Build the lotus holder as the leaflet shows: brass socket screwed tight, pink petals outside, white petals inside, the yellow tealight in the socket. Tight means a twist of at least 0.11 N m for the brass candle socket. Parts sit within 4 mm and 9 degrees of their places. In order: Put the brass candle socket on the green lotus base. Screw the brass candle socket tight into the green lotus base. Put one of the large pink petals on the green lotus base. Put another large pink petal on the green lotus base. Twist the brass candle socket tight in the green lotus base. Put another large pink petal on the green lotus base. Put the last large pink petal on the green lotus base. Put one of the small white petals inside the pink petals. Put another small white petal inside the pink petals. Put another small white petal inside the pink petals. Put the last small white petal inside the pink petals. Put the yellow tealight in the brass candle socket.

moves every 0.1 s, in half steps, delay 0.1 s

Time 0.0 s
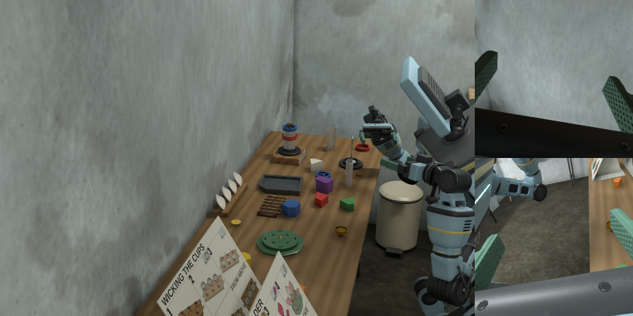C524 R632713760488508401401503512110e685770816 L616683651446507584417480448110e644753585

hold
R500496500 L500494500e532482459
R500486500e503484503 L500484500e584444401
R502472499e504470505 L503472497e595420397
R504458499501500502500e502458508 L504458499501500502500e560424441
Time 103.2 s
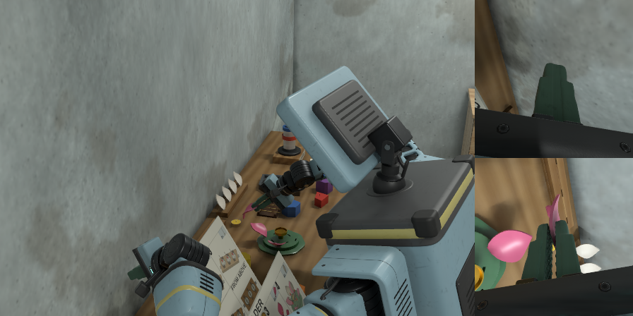C524 R516734671430568521435427519006e629673655 L434692519436557552455418536000e482676416

R624518501
R623524502500496500500
R615532502500496500500
R601540502500496500500
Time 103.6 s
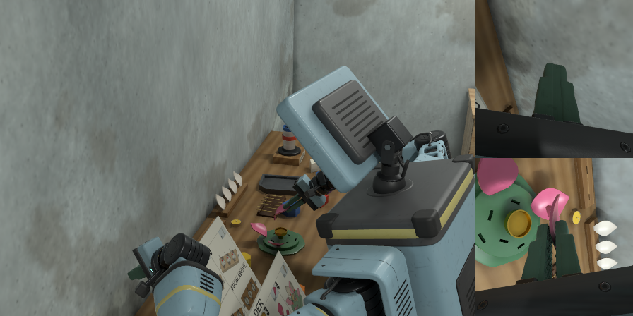C524 R539738672429568519434427517006e653674648 L434692519436557552455418536000e482676416

R566556503
R530566502
R508558502
R500540500
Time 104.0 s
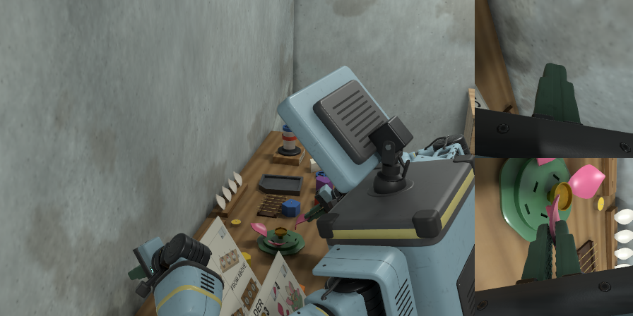C524 R552750672429568518434427516006e656675646 L434692519436557551455418536000e482676416

R500520500
hold
hold
hold
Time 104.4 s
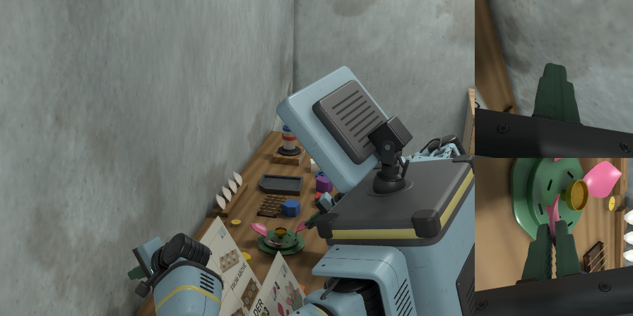C524 R552754672429568518434427516006e655676647 L434692519436557551455418536000e482676416

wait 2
R499500498
R502504496498500501500
R502508496
R502510496
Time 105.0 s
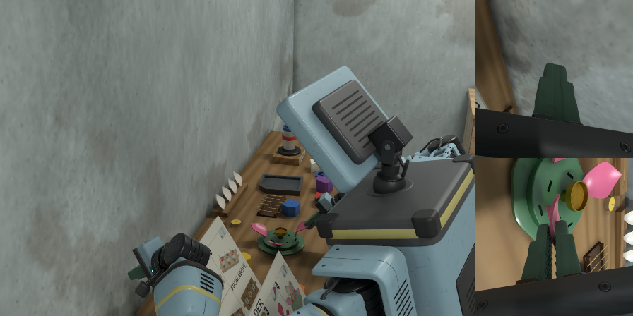C524 R552754671428568517434426517006e655676647 L434692519436557551455418536000e482676416

R502510496
R502510499
R499508503
R496506505
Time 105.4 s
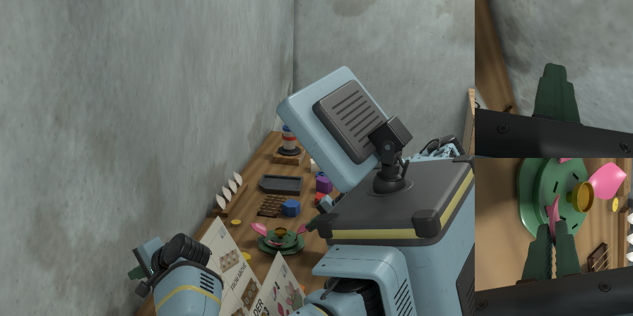C524 R552757671428568517434426517006e654676647 L434692519436557551455418536000e482676416

R496504505
R498504504
R499504503
R500506500
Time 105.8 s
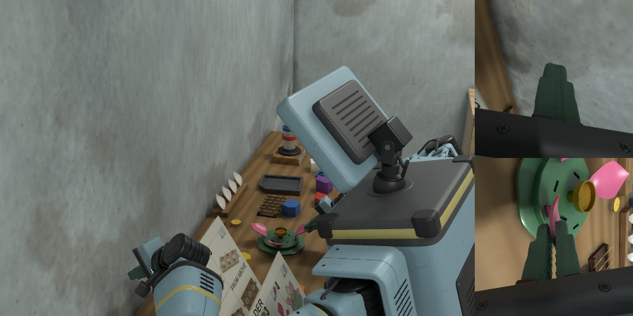C524 R551758672428568517434426517006e653677648 L434692519436557551455418536000e482676416

R500510500
R500512500
R500510500
R500510500
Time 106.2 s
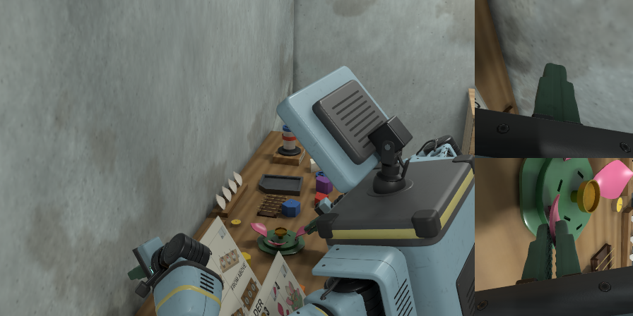C524 R551760672428568517434426517006e652677648 L434692519436557551455418536000e482676416

R502512499
R500510500
R500508500
hold
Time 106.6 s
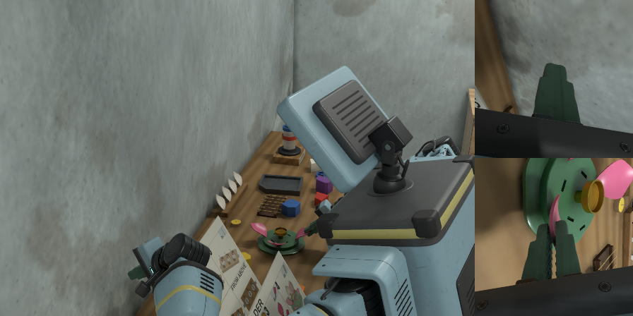C524 R552761672428567517435426517006e652678648 L434692519436557551455418536000e482676416

R500500500500500500500
hold
hold
hold
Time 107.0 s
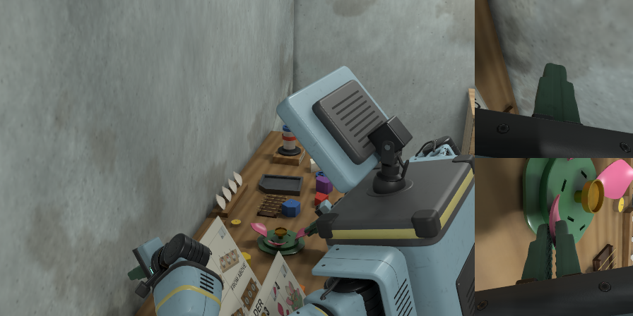C524 R552761672428567517435426517006e652678648 L434692519436557551455418536000e482676416

hold
hold
R498500501500500500520
hold
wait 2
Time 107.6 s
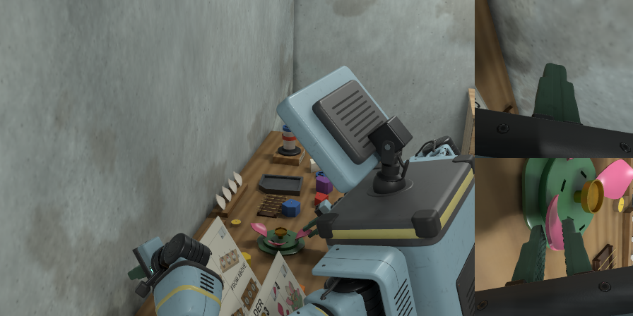C524 R551761672428567517435426517026e652678648 L434692519436557551455418536000e482676416

R506496498
R517486496
R526468493496504500500
R528448489489510502500
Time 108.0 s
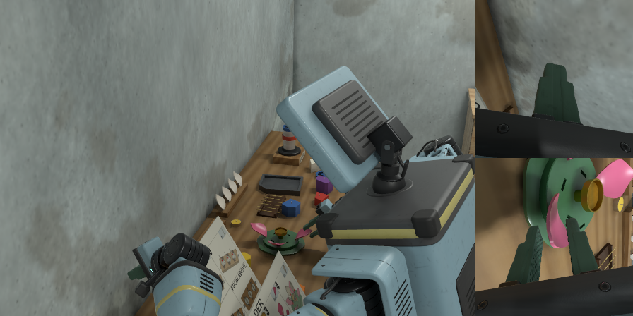C524 R554759671428567517435426517026e656676646 L434692519436557551455418536000e482676416

R513434487477518505500
R484426489463526509500
R460422490454532513504
R453420490449536514500
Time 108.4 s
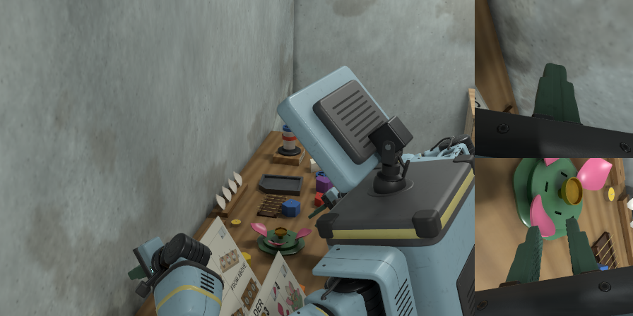C524 R554744669427567515443429542026e662674643 L434692519436557551455418536000e482676416

R453418490448538512500
R454418492450538511500
R454418492450538511500
R456418490448538512500
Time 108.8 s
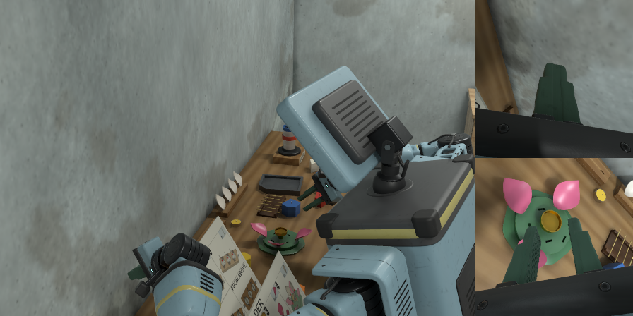C524 R544726667426566511467449579030e658673645 L434692519436557551455418536000e482676416

R456418490448536512500
R454418492447536510500
R454418492449536509500
R454420492448536508500
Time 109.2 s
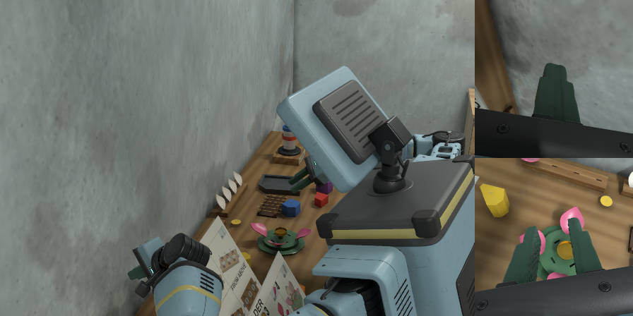C524 R534708665423564508496483598030e652671649 L434692519436557551455418536000e482676416

R456420490446536509500e461478518
R457420492448534508500
R461424492454532506500
R467440493460526504500
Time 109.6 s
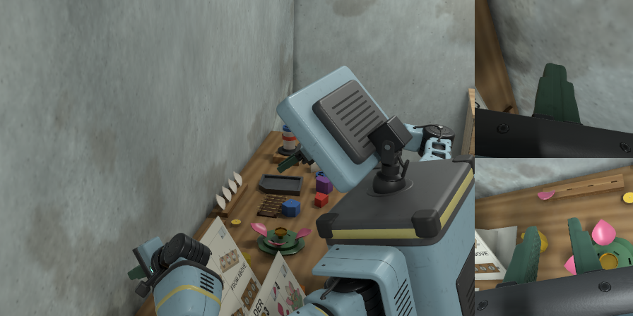C524 R524691664421562504522521595030e643667652 L434692519436557551455418536000e482676416

R475454497470520505500
R483470496481514503500
R492484498491508504500
R497494499497502502500
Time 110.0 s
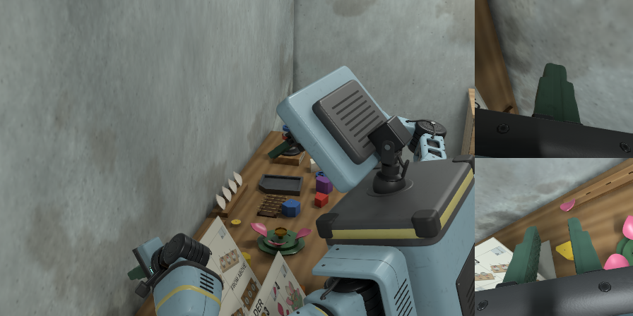C524 R520682663420560503534540585030e639665653 L434692519436557551455418536000e482676416

hold
hold
hold
B499498501
B498494504
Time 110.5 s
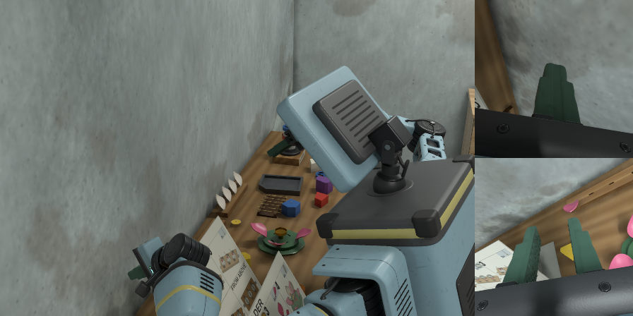C524 R519682663420560503534541585030e639665653 L434692519436557551455418536000e483676416

B497489507
B496485509
B495482512
B494478514
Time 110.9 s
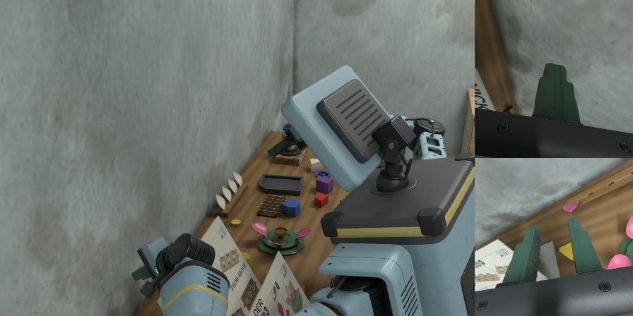C524 R520682664420560501532541586030e640665658 L438692519435557550454418535000e490676418

B493474516
B492471518
B491469520
B491467522
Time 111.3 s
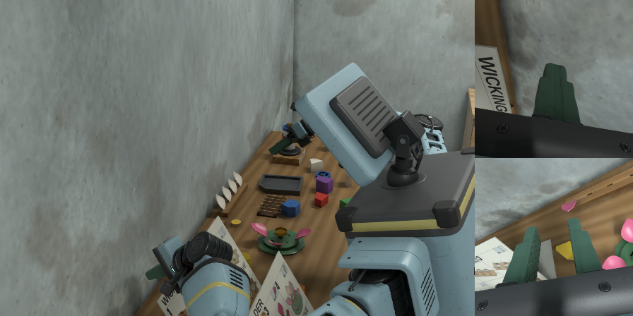C524 R521682669420560497527541587030e642665669 L446692519432557547453418532000e505676421

B490464523
B490463524
B490462524
B490462524
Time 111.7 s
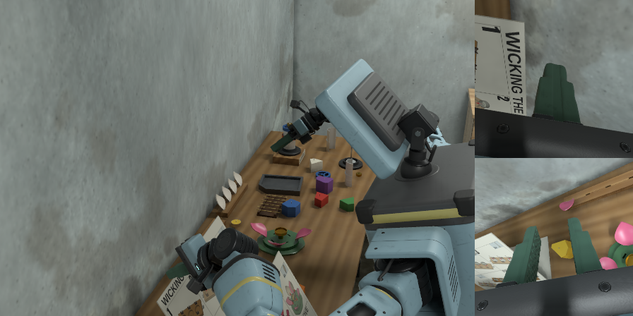C524 R523682674420560491521541589030e643665684 L459692520429557542451418529000e524676426

B490462524
B490463524
B490464523
B490465522
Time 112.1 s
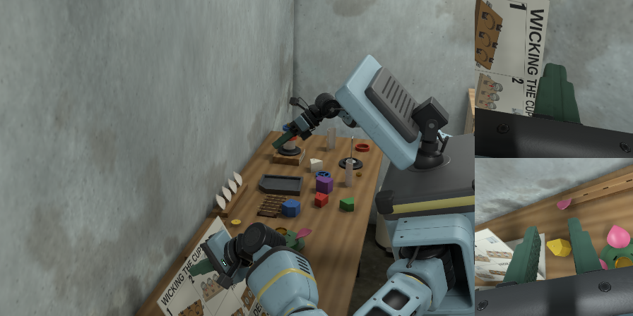C524 R524682680421560486515541590030e643665698 L471692522426557536449418525000e543676433

B491467521
B492470519
B492473518
B493476516
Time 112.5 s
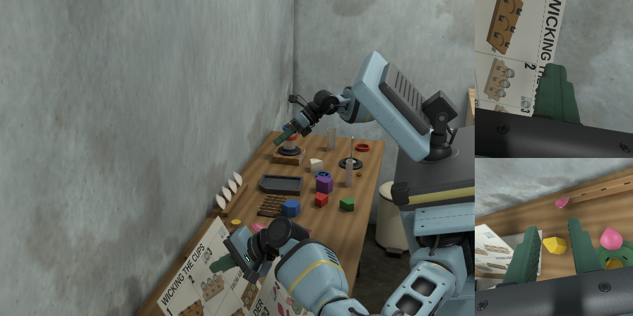C524 R524682686422560480509541591030e642665711 L482692524424557531447418522000e558676439

B494479513
B495483510
B496487508
B498491506
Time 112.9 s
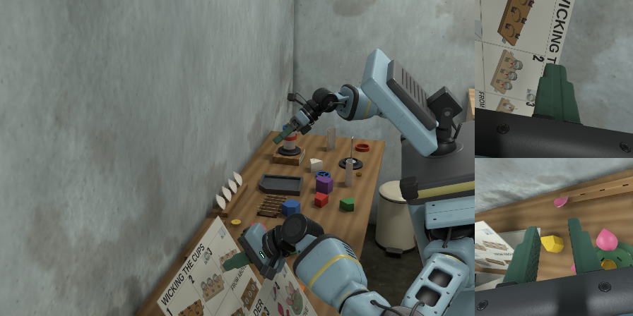C524 R525682689423560478506541591030e641665718 L488692526423557529446418520000e567676444

hold
B500498502
B500494504
B501488508
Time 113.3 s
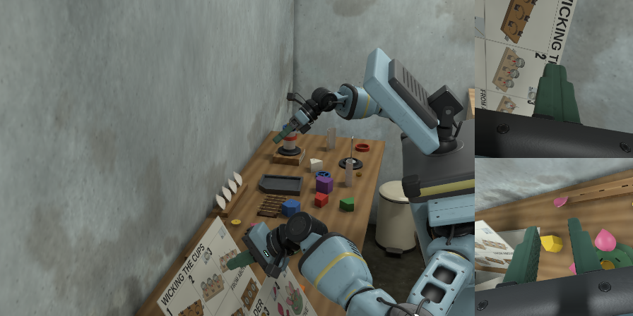C524 R524682689423560477505541591030e640665719 L489692526423557528446418519000e569676445

B502481512
B503476515
B504472518
B504468521
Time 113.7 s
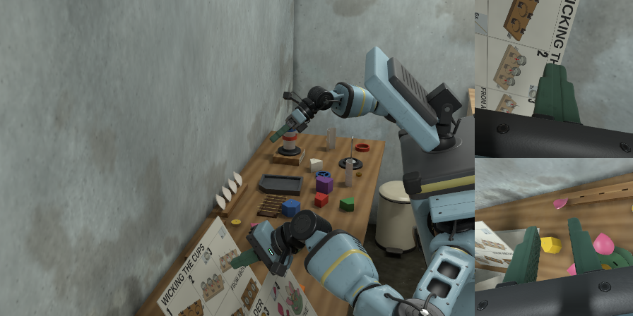C524 R521682694424560474501541591030e635665729 L492692529422557525446418517000e576676452

B504466522
B504465523
B504465523
B504466522
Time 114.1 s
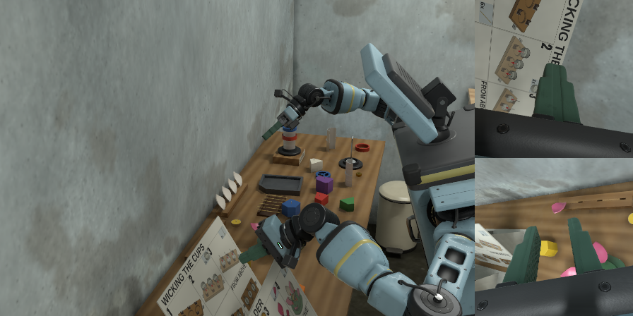C524 R515682700426560469495541591030e626665743 L497692534420557520445418513000e586676463

B504468521
B504471519
B503475517
B502480513
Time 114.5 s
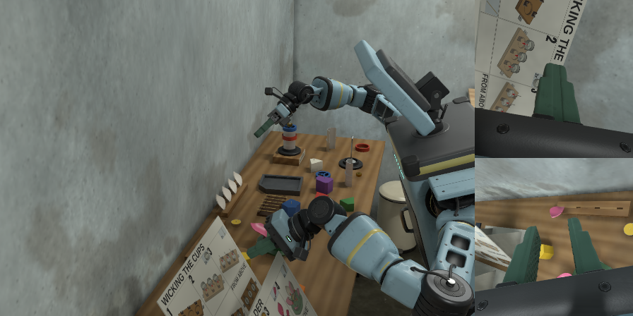C524 R509682706428560465489541591030e618665755 L501692539419557515444418510000e594676472

B502486509
B501491506
hold
hold
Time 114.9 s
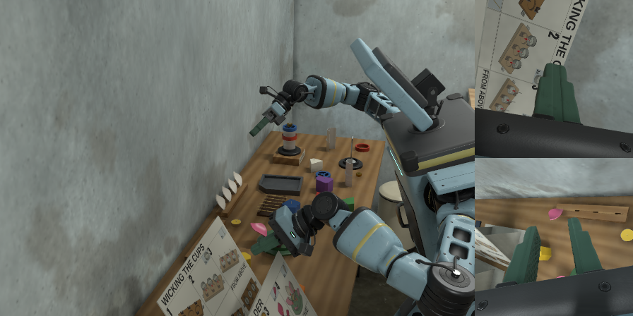C524 R506682708429560463487541590030e615665759 L503692541419557513443418509000e597676476

hold
hold
hold
R490506497496502498500
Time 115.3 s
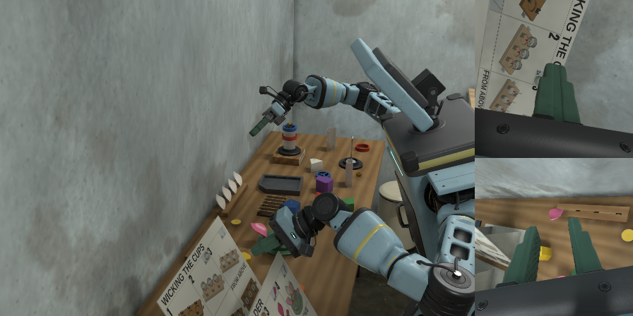C524 R506682708429560463487541590030e615665759 L503692541419557513443418509000e597676476

R477512489492506496500
R457522478484512491500
R436532467475516487500
R416542458469522484500
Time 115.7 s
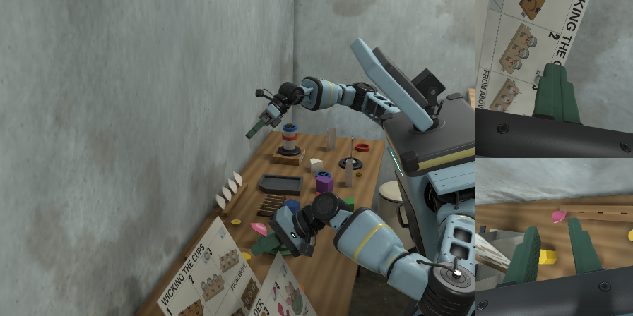C524 R499685704430560462495549587030e606665756 L503692541419557513443418509000e597676476

R405548453463526482500
R407554449461528482500
R415562446459528480500e421514450
R431574443457530478500
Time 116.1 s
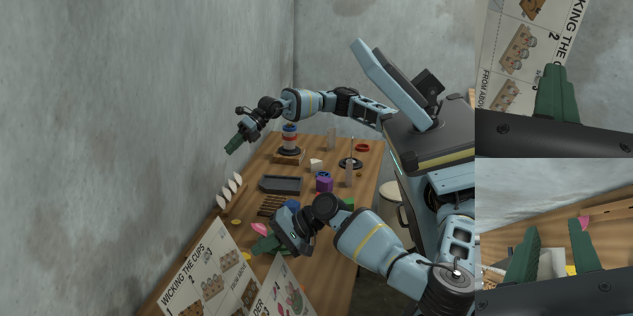C524 R480697694430559459518570569030e587668746 L503692541419557513443418509000e596676476

R447586441455532476500
R473598439455532476500
R495602440457530476500
R513604443459528478500
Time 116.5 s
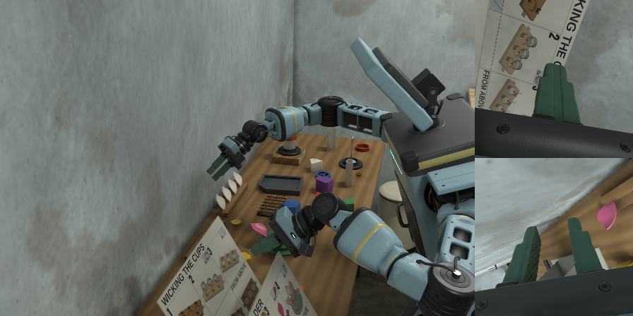C524 R471716681431557456544582536030e578675738 L503692541419557513443418509000e596676476

R525606443461526478500
R531604444461524478500
R529602446463524480500
R516592453471520483500
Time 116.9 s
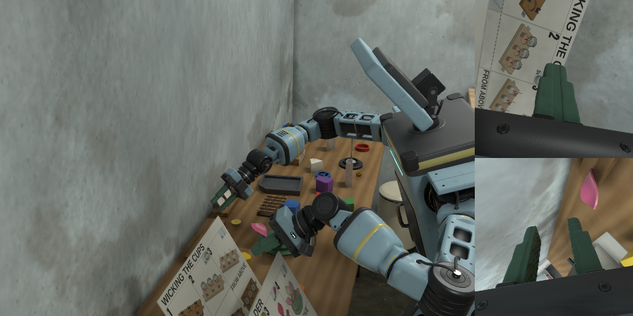C524 R476738668431555453561579502030e577688735 L503692541419557513443418509000e597676476

R498578460479514489500e490564466
R487554473490508495500
R485532485
R490510495
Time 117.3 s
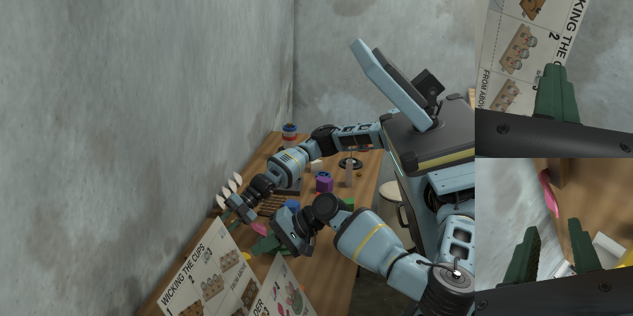C524 R475753660431554452566574486030e574698728 L503692541419557513443418509000e596676476

hold
hold
hold
R492506494
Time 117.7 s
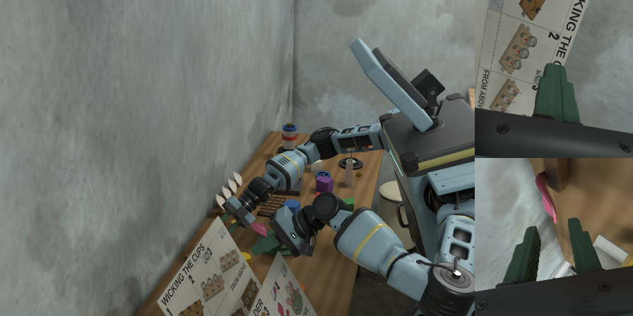C524 R475754660431554452566574486030e574698728 L503692541419557513443418509000e596676476

R481510489
R471518481
R465522480500502500500
R467524478e467492450
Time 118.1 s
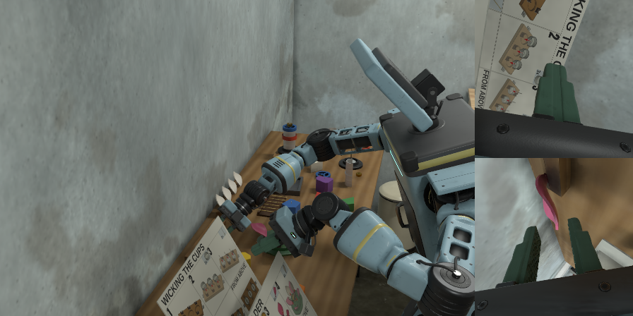C524 R470758656431554452566574486030e569698721 L503692541419557513443418509000e596676476

R469522480e467484450
R473518483
R479516489
Re491498480
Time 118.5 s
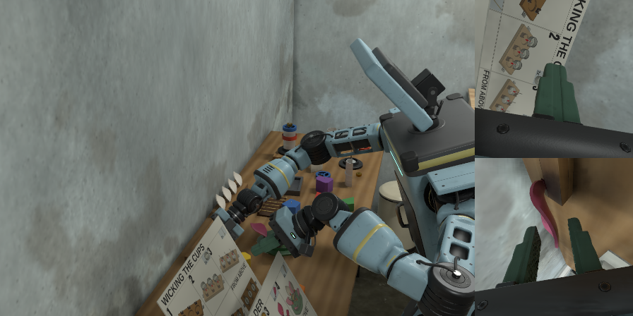C524 R464762652430554452566574486030e563697711 L503692541419557513443418509000e596676476

R496504500
hold
R500502500500500500470
hold
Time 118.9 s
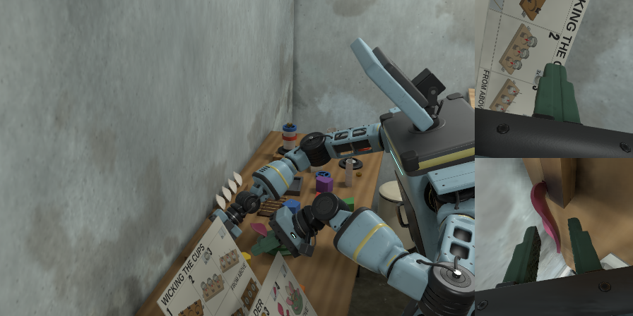C524 R464762652430554452566574486022e563697710 L503692541419557513443418509000e597676476

R500500500
hold
hold
Re502504502
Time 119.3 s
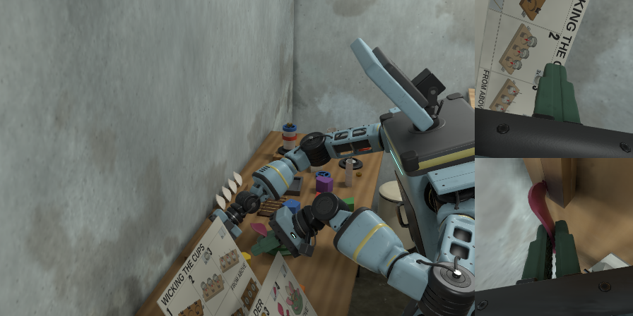C524 R464762652430554452566574486006e563697710 L503692541419557513443418509000e597676476

Re506514506
Re510524505
Re512528503
R500500500e514530501
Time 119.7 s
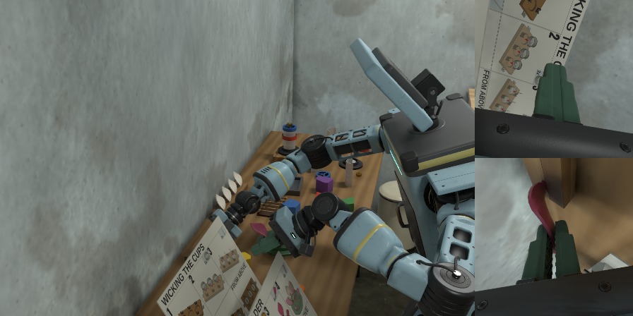C524 R463762652430554452566574486006e565701711 L503692541419557513444418509000e597676476

R502502500e514530501
Re514530499
Re514530497
R500500500500500498500e514530493
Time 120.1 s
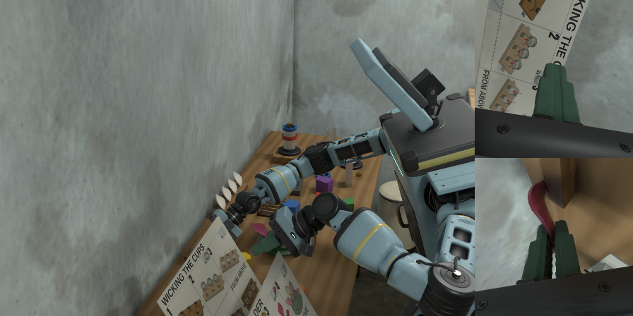C524 R464762652430553452566574486006e568707711 L503692541419557513443418509000e597676476

R500502500e514530493
Re514528491
R502500502500496500500
R502498504500494500500
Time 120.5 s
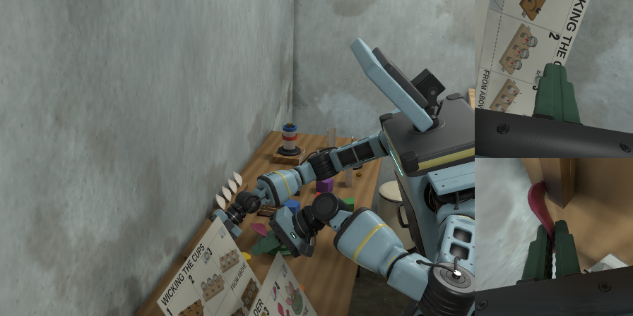C524 R464762652431554452567573487006e570713709 L503692541419557513444418509000e597676476

R500496502500502500500
R498492498500512500500
R498484496500506500500
R500482500500498502500e495484510
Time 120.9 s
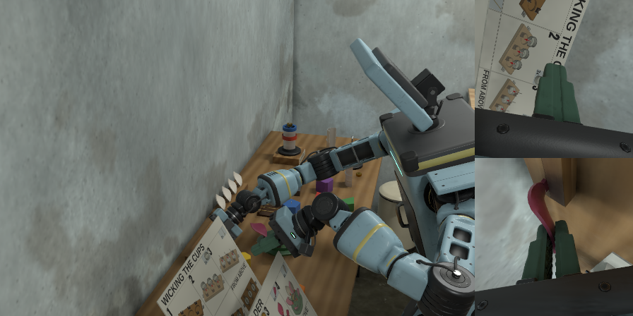C524 R463760652430554454566573484006e570712710 L503692541419557513443418509000e597676476

R500478502500496500500
R500476500
R500482498
hold
